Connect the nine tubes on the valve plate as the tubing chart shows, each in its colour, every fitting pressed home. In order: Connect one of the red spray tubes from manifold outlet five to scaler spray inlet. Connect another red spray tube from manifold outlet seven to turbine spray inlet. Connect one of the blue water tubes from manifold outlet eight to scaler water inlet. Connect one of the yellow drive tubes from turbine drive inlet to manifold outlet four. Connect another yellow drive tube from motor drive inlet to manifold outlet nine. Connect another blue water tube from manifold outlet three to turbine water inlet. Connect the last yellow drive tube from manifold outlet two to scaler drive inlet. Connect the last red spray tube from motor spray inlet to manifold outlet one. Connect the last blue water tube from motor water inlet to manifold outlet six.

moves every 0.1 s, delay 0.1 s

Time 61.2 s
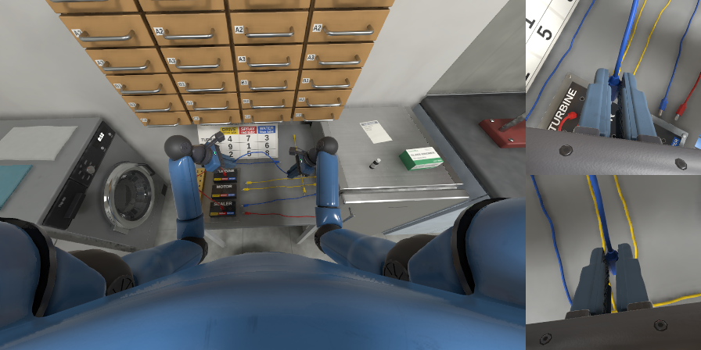C560 R530678354453588501497498600012e553650276 L469649349553579530536511407012e442651269

B488536481
L497499499 B486542478
B485545475
B485546474
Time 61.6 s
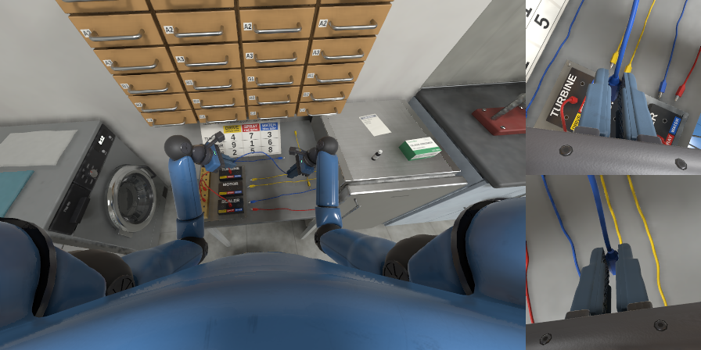C559 R530678354453588501497498600012e554650277 L470649350553579530536511407012e443651269

B485546475
B485543477
B487537479
B490530483
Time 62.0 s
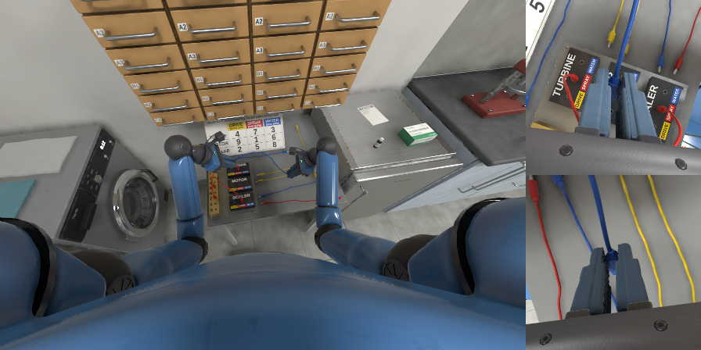C559 R531678354453588501497498600012e554650277 L470649350554579530536511407012e443651269

B493522488
B496512493
hold
hold
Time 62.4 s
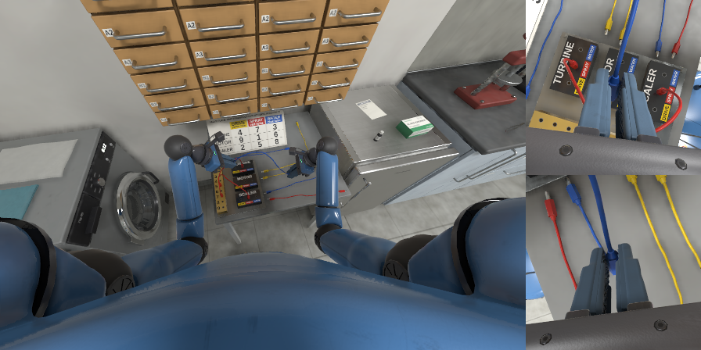C559 R531678354453588501497498600012e555650277 L470649350554579530536511407012e444651270

hold
hold
hold
R494498496499499503500 L495496495501500497500
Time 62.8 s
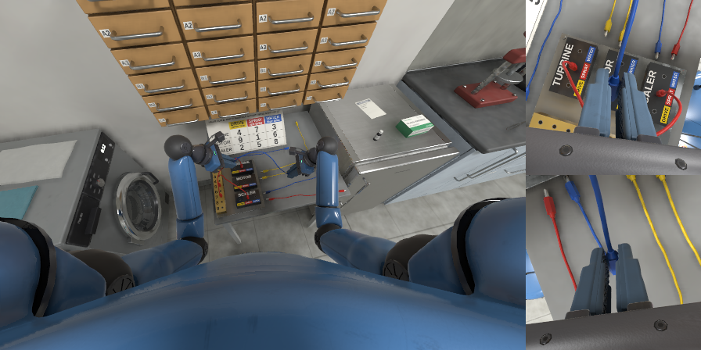C560 R530678354453588501497498600012e553650277 L470649349553579530536511407012e442651269

R489497492499499506500 L491493491501500494500
R483497488498498510500 L485491485502500490500
R477496484497497514500 L481492480502500488500
R473496482497498516500 L480500475503500486500
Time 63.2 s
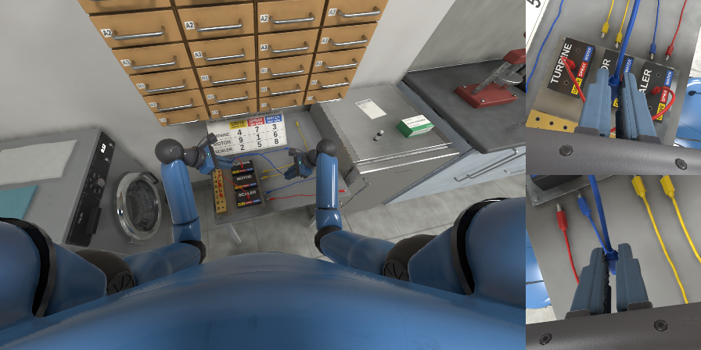C560 R526677351445584498495499600012e554650275 L466646346560573532537509408012e441652265

R470496481497498517500 L481510472503501485500
R468498482498499518500 L486521472503501485500
R467500483498500518500 L490529474503501486500
R467501484499500517500 L493535477503501486500
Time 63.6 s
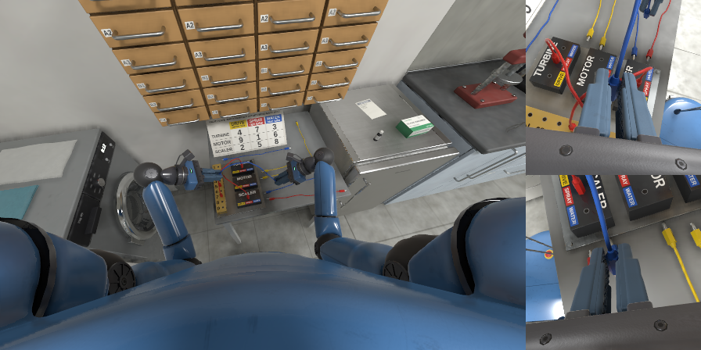C559 R513676343426567493492502600012e553652268 L458650334575556534538505408012e442654250

R468502485499501516500 L494538482504501487500
R470502487499502515500 L494537487504500488500
R473502488500502514500 L494534492503499489500
R478502490500502512500 L495531497502499491500
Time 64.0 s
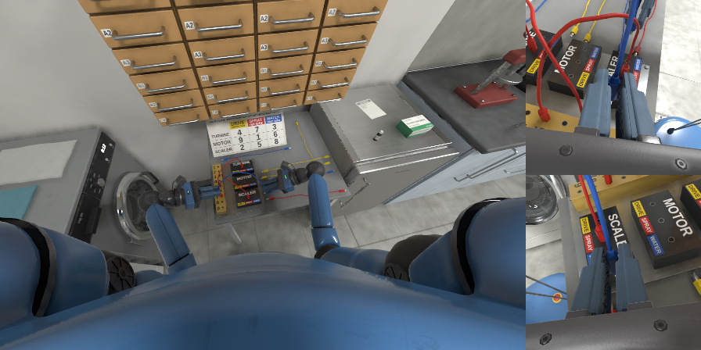C559 R498677336412547493493502600012e552653260 L455666326585537536538503408012e448654240

R482503492500502510500 L495527500502500493500
R489509494500501507500 L496523501502500496500
R496513497 L498519500
R500512499 L500515500500500500500
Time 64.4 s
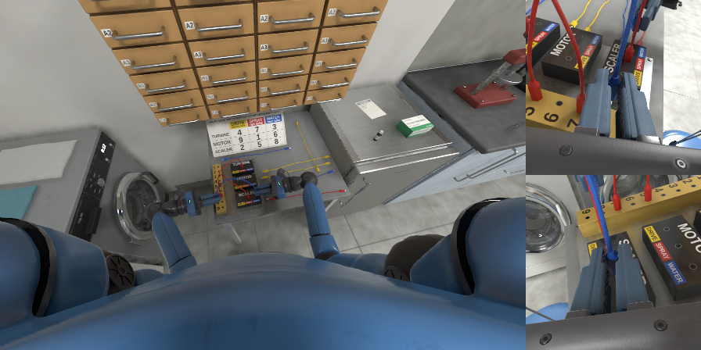C560 R490680333406532495495501600012e552654256 L453680325589526538539502408012e448654241

R501509500 L500511500
R500505501
R500502500 L500501500
hold
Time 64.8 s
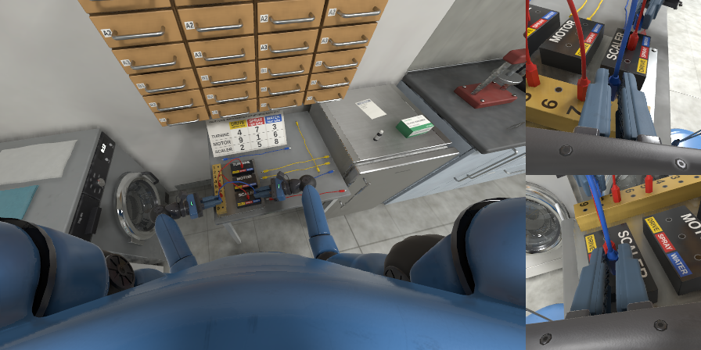C560 R490683333406533496495501600012e552654256 L452684325589526538539502408012e447654241

hold
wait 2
R501499501 L501500500
R502499501
L501499501
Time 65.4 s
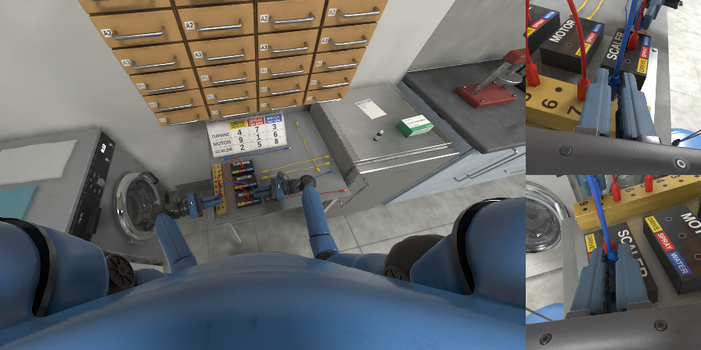C560 R491683333406533496495501600012e552654256 L453684325589526538539501408012e447654241

hold
hold
hold
R500501499500501501500 L500501500499500499500
R500503499 L501502500
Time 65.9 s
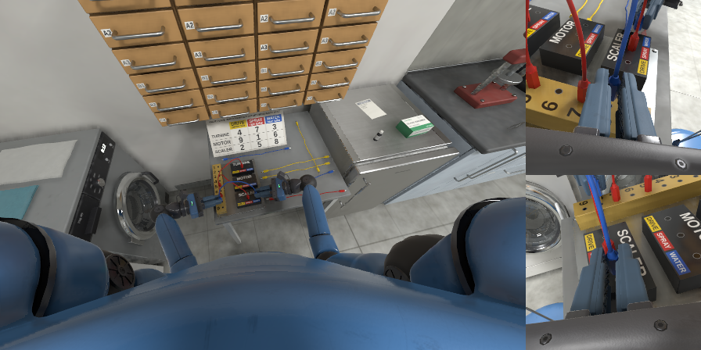C560 R491683333406533496495501600012e552654256 L453683326589526538539502408012e447654241

R500505499500500501500 L501504500499500499500
R500506500 L500506500
R500507500 L500508500
R499510499 L500510499
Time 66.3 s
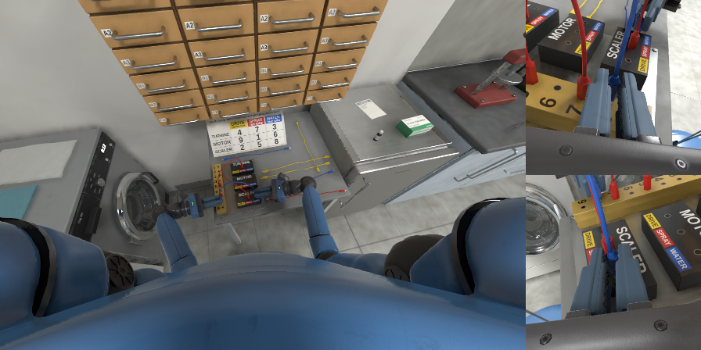C559 R491685333405531496496500600012e552654256 L453685326589525538539500408012e447654242

R499512499 L500511499
R499512500 L500512500
R499510500 L500509500499500501500
R499508500
